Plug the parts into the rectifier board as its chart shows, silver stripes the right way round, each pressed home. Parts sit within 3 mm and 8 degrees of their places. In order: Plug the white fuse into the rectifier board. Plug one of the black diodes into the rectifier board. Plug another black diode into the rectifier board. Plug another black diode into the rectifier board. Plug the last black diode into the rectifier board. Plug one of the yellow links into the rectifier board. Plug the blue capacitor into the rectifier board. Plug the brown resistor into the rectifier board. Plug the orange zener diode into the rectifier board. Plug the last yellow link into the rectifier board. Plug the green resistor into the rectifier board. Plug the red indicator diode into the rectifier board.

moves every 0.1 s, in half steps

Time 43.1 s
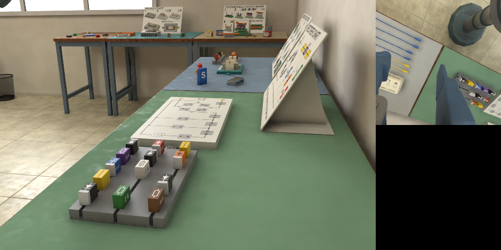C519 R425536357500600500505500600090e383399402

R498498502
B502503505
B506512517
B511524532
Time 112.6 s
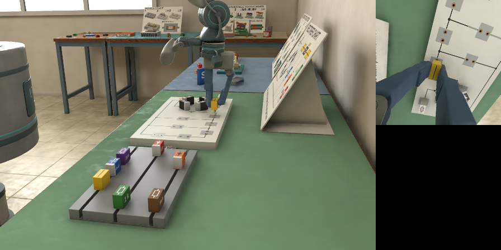C519 R516581522498600500402498520017e452447508

R498514502
R498512500
R498512500
R498514500
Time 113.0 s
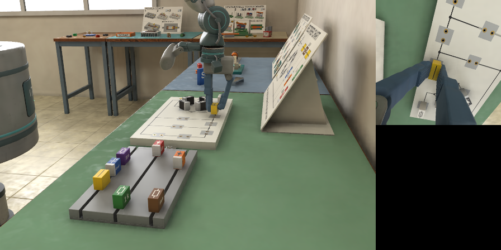C519 R516583522498600500402498520017e453449509

R498516500
R498518500
R498520500
R498520500
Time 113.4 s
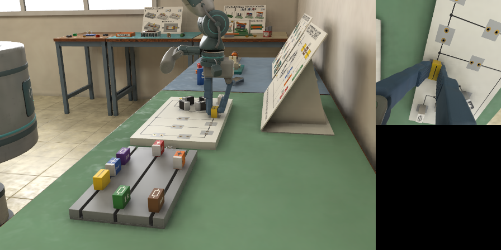C519 R516586522499600500402499520017e454451509

hold
R498508502
R498504500
R498500502
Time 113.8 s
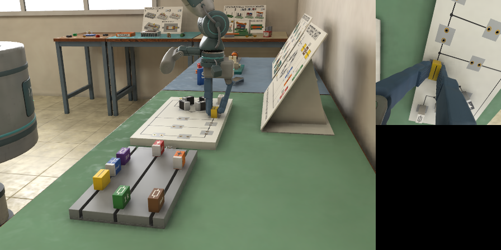C519 R516586522499600500402499520017e454451509

R498498502
hold
hold
R498498502500500500515
R498498502500500500509
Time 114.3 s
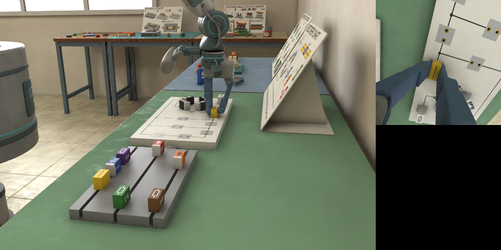C519 R516586522499600500402499520017e454451509

hold
hold
R498496500
R496494501
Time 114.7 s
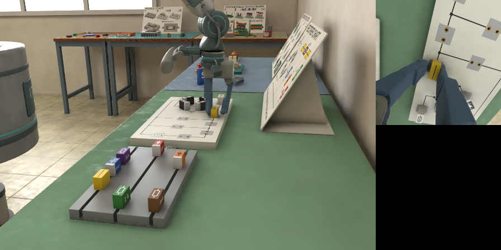C519 R516586522498600500402498520026e454451509

R494486501
R494476499
R496466497
R498458498
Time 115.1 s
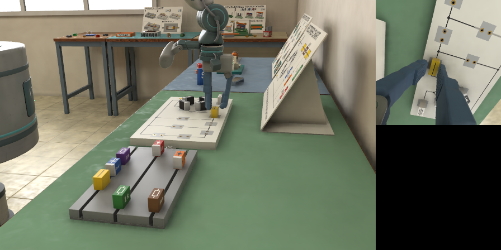C519 R515581522499600500402499520026e452447508

R492456490500500500506
R482458476
R468466453
R452478430
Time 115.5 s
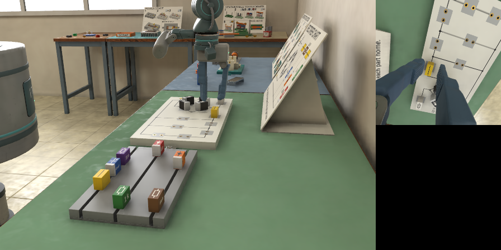C519 R510573515499600500402499520032e449438505

R439488410
R435494399
R434496394
R436496393
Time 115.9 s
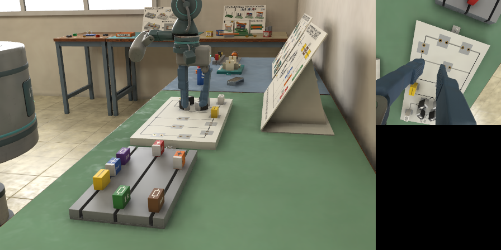C519 R496573492499600501402499520032e445429492

R434496392498500500500
R432494394
R431494398
R431496400
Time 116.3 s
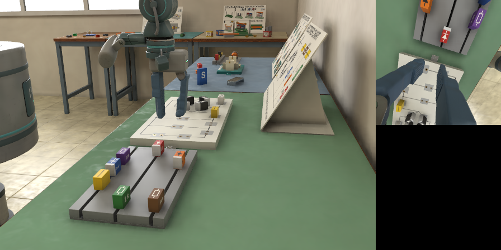C519 R482572469500600501402500520032e439423478

R429496398
R430498396
R434500394
R438504397498502500500
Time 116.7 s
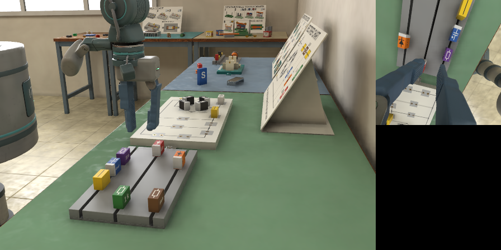C519 R468572446500600501402500520032e433420462

R442506404
R448512417
R461518438
R476522463
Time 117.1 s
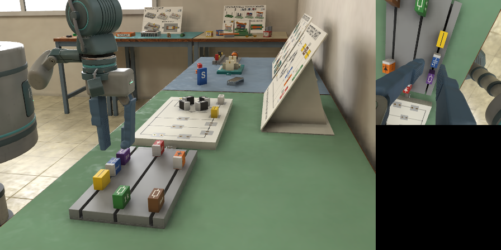C519 R458575431500600501402500521032e428422448

R491516482
R497506495
hold
R496498501
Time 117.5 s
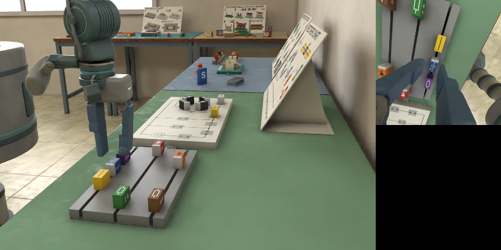C519 R457577429500600500402500521032e429424446

hold
hold
R500508502
R501518504
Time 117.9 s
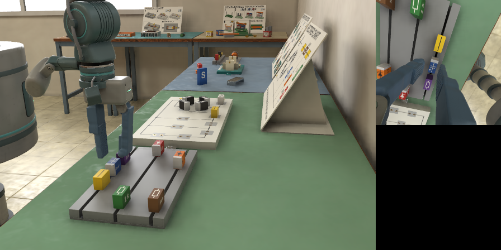C519 R457579429500600500402500521032e429424446

R502524502
R500526502
R500524500
R502520500
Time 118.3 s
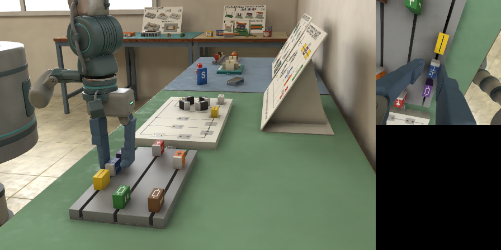C519 R458585429500600500402500521032e432429445

R502512500
R502506500
hold
hold
R498498500500500500468
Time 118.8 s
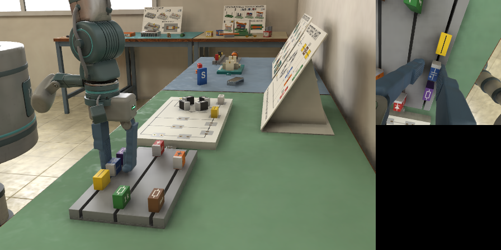C519 R458587429500600500402500521032e434431444

hold
hold
hold
hold
